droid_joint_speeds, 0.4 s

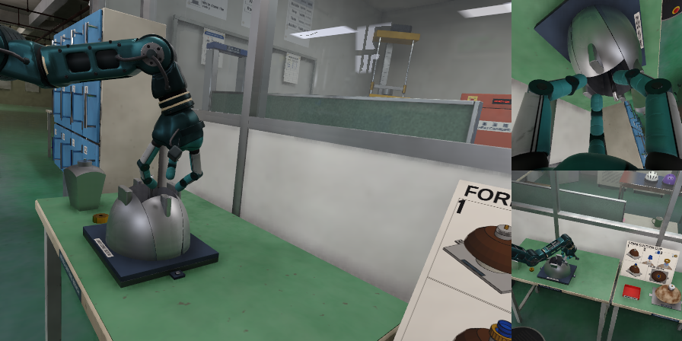R joints 11 35 68 3 -76 -149, 599 -37 179, -8 40 -91, -80 53 30, 36, tips 0 -25 152, 30 17 152, -18 10 152. Torso joints 811. Base. Camera 559 -705 334, 31 93 -18, 95 -30 11

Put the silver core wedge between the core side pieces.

[-0.39, -0.83, 1.40, -0.49, 0.32, 0.50, 0.67, 0.000, 0.002, 0.001, -0.008, -0.005, 0.000, -0.005, 0.002, 0.000, 0.000, 0.000, 0.000, 0.000]
